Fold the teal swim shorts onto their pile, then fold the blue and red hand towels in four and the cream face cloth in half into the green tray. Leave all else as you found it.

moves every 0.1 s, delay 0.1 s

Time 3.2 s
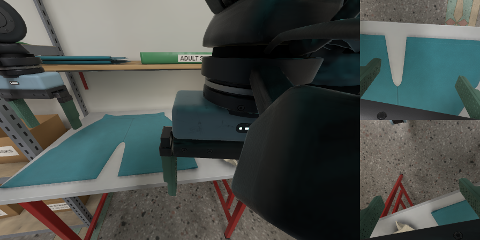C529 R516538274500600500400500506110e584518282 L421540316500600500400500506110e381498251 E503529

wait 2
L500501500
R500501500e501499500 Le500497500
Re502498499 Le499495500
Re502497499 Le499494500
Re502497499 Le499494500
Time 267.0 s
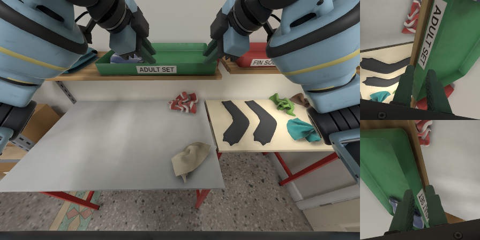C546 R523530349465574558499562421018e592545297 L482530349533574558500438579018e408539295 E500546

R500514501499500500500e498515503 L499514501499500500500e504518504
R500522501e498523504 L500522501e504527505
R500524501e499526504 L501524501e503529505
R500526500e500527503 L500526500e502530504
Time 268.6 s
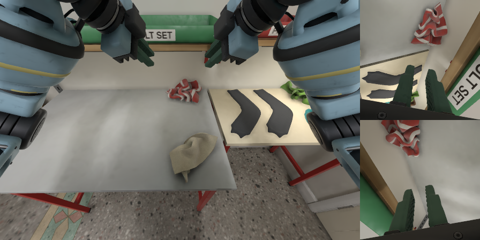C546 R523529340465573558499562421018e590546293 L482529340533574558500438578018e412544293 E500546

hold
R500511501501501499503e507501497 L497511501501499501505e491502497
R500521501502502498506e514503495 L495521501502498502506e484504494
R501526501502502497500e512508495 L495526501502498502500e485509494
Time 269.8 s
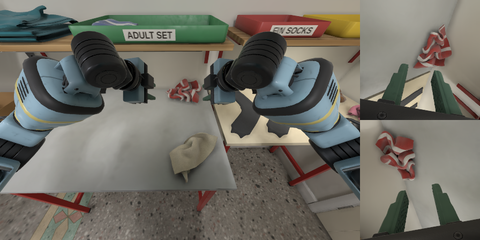C546 R526559344478571567501569427039e599559287 L478559344521571567500431573039e403558287 E500546

R512532514503503498500 L500532519504498502500
R510528515502502498500 L499528521503498502500
R507525515502501498504 L499525522502498501503
R506521516502501499500 L499521524502498501500
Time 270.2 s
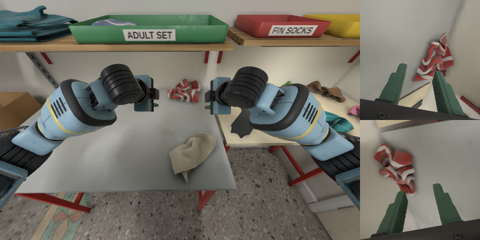C546 R531573350483569571500572430043e603567283 L478573353516569571500428570042e404564285 E500546

R506519517 L499519526
R505515517501501499500 L500516527501500501500
R504513516502501499500 L499513526502499501500
R503511516 L499510525
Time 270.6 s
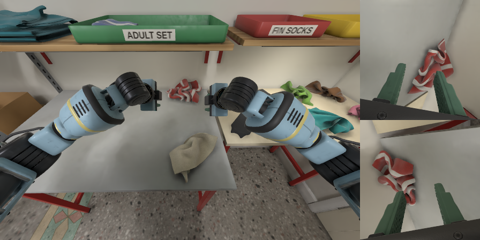C546 R533580358485567572500573432043e603570282 L477580365514567573500427568042e407567285 E500546

R502509515501500500505 L500508522501499501506
R501504509 L500504514
hold
R500499500500500500497 L499500500500500500497
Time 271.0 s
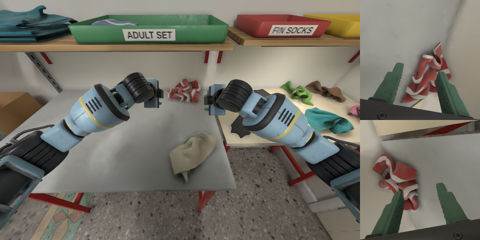C546 R534583363485566573500574433048e602571282 L477583373513567573500426567048e411567287 E500546

hold
R499500500
hold
hold
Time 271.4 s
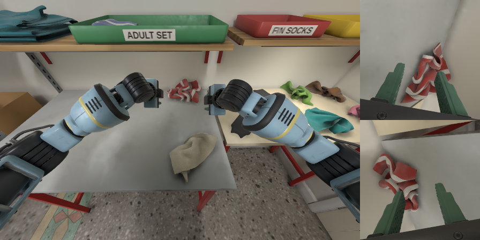C546 R534583363485567573500574433045e602571282 L477583372513567573500426567045e411567287 E500546

hold
R500502502500498496500
R499505504500495492503
R498506506499493490500
R498506507499492490500
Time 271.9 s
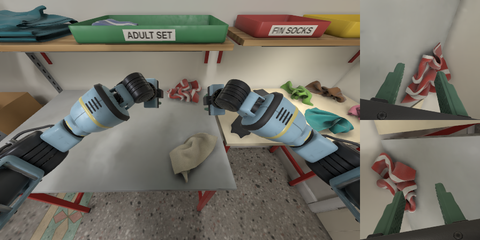C546 R533584364486567573507574433045e601570283 L477583372513567573500426567045e411567287 E500546

R498505508499491489495
R498506508499491488494
R497507509499490487500
R497507510499490486500
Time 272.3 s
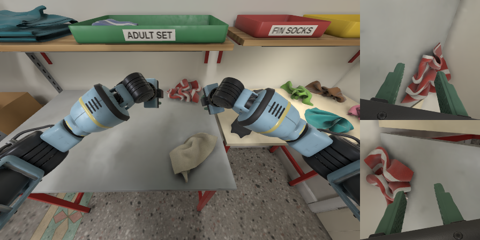C546 R533587367489570570528570434042e599567285 L477583372513567573500426567045e411567287 E500546

R498507511499490486500
R497506512499489486500
R498506513499489486500
R498506513499489486503
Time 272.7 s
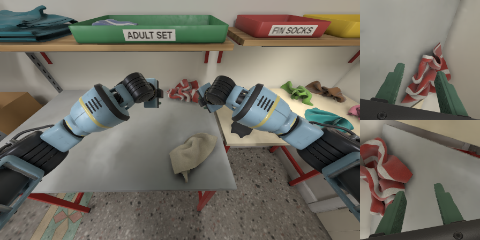C546 R531590372493574567552560439042e594563288 L477583372513567573500426567045e411567287 E500546

R498506513499489486500
R497506513499490486497
R498505514499490486500
R498505514499490486500
